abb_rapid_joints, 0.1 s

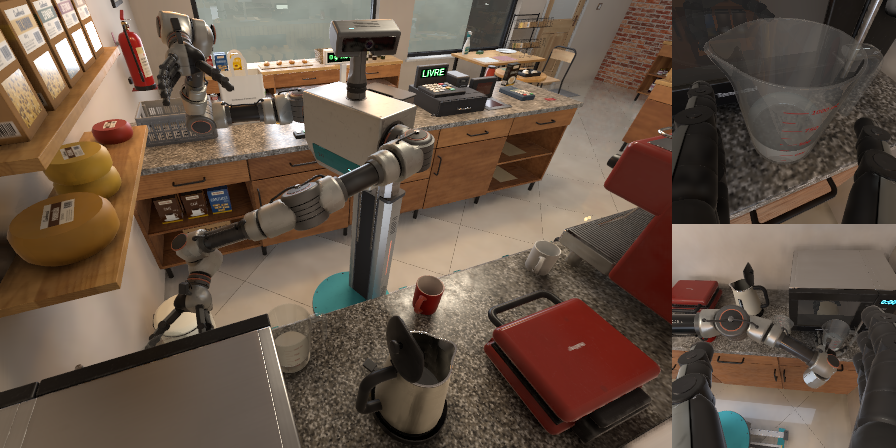R joints 83 31 -25 115 100 -84 101, 525 -83 587, 25 87 -42, 96 -27 2, 126, tips 0 -75 145, 23 74 147, 0 74 147, -23 74 147. L joints 84 -5 -118 38 -144 79 19, 814 166 97, 67 66 -34, 70 -72 0, 126, tips 0 75 145, 23 -70 150, 0 -74 147, -23 -70 150. Torso joints 741. Base. Camera 841 726 824, -54 -56 -63, -72 69 1
T_ROB_R: MoveAbsJ [82.8,31.5,-24.7,115.2,99.6,-83.5,100.7], vmax, fine, tool0;
T_ROB_R: g_MoveTo 126.1;
T_ROB_R: Set_thumb [0.0,-75.3,145.1];
T_ROB_R: Set_index [23.0,73.6,146.7];
T_ROB_R: Set_middle [0.0,73.6,146.7];
T_ROB_R: Set_ring [-23.0,73.6,146.7];
T_ROB_L: MoveAbsJ [84.0,-5.4,-117.6,38.4,-144.4,79.4,18.8], vmax, fine, tool0;
T_ROB_L: g_MoveTo 126.1;
T_ROB_L: Set_thumb [0.0,75.1,145.0];
T_ROB_L: Set_index [23.0,-70.3,149.9];
T_ROB_L: Set_middle [0.0,-74.3,147.0];
T_ROB_L: Set_ring [-23.0,-69.9,150.1];
Set_torso [740.6];
Set_base [0.0,0.0,0.0];

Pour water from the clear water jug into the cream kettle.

T_ROB_L: MoveAbsJ [81.6,-6.3,-117.1,31.0,-145.4,74.1,16.3], vmax, fine, tool0;
T_ROB_L: Set_thumb [0.0,75.2,144.9];
T_ROB_L: Set_index [23.0,-75.5,146.7];
T_ROB_L: Set_middle [0.0,-74.2,147.1];
T_ROB_L: Set_ring [-23.0,-75.6,147.0];
Set_base [-0.2,0.1,0.0];
